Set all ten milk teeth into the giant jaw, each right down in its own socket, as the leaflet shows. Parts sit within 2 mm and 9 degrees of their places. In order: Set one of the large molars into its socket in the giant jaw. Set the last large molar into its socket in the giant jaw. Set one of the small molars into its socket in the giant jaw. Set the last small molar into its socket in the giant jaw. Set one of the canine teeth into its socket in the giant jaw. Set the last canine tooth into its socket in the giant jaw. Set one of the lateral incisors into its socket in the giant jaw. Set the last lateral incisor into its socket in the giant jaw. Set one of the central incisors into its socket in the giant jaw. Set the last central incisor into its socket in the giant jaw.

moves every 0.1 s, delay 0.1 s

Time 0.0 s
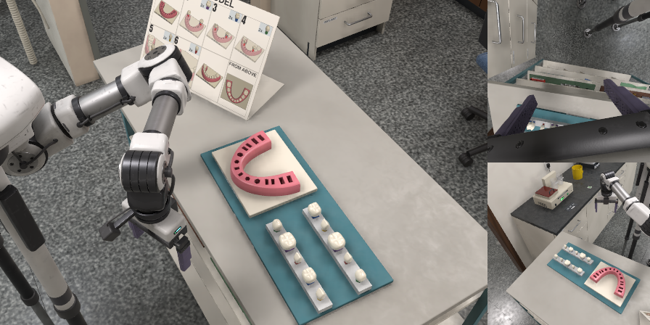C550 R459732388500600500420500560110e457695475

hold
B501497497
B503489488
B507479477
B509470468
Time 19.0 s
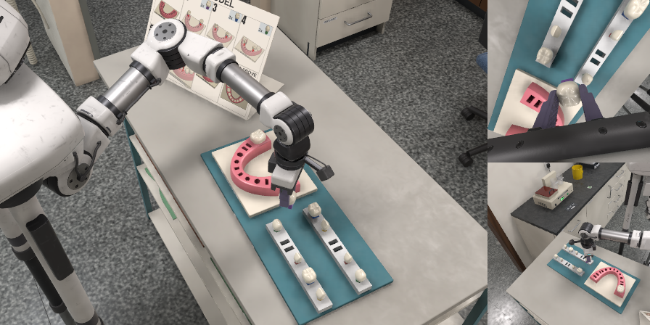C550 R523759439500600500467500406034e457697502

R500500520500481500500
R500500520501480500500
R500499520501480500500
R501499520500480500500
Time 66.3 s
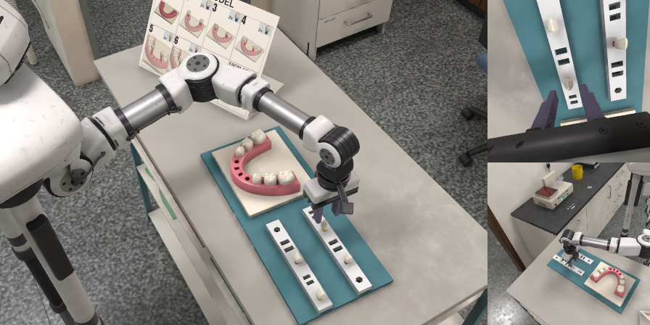C550 R545766430500600501410500457037e475710487

hold
R500507500
R500513500
R500518500
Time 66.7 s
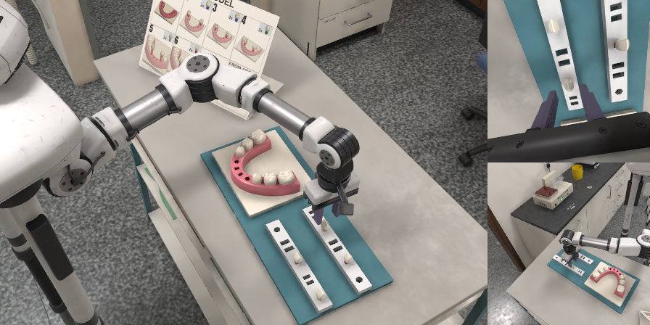C550 R545767430500600500410501456037e475710487

R500518500
R500516500
R500512500
hold
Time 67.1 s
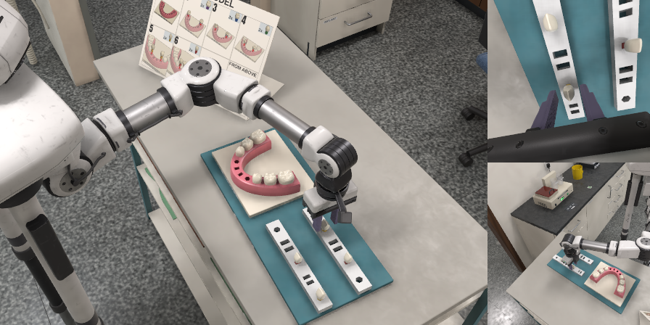C550 R545774430500600500410501456037e475713487

R500502500
hold
R500500500500500500478
hold
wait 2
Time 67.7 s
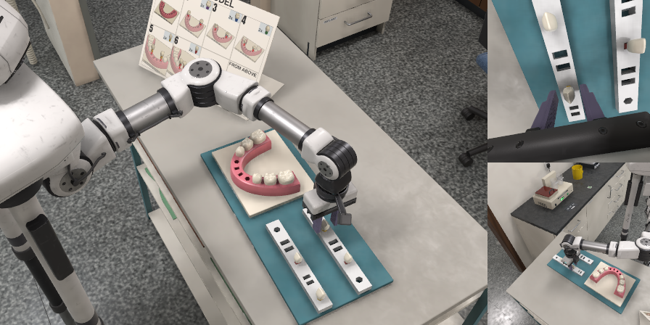C550 R545775430500600500410501456031e475714488

hold
hold
R500500500500500500497
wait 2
R500493500
R500484500
R500473500
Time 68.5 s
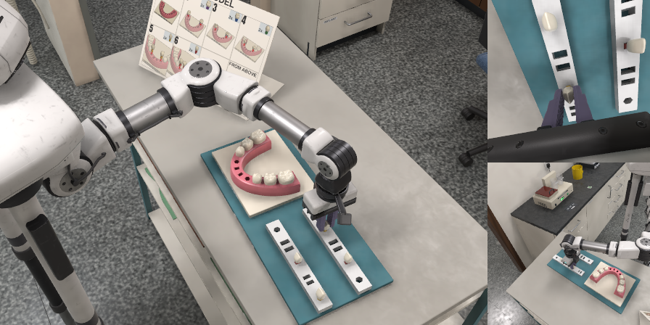C550 R545774430500600500410501456017e475714488

R500468501500501500500
R495466505500504500500
R488469510500506500500
R476478522500510500500
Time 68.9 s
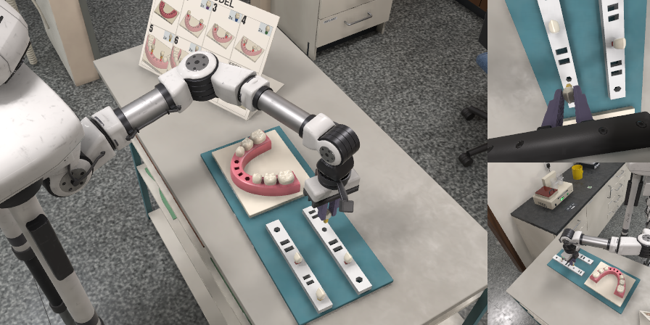C550 R545763431501600500409501458017e474708487

R465487531500513501500e471499534
R458495539500515501500e462502541
R456497540500516501500e458503540
R455498541500517500500
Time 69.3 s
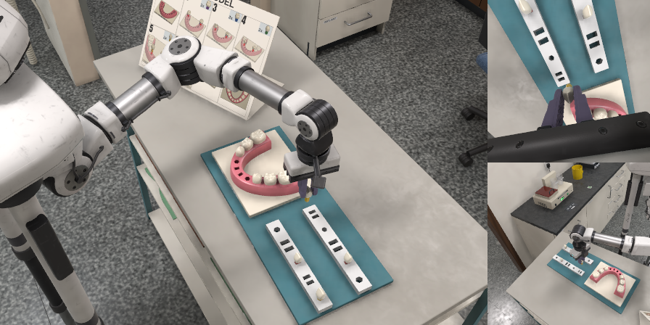C550 R532756442501600500404501474017e463706499

R454498541500517500500
R454497541500516501500
R454497541500516501500
R455497540500516501500
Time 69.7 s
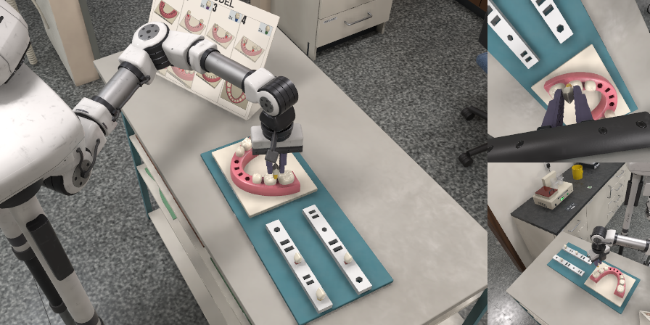C550 R514755458501600500400501496017e444707514

R457498540500515501500
R462503535500510501500
R470509527500505501500
R483517515
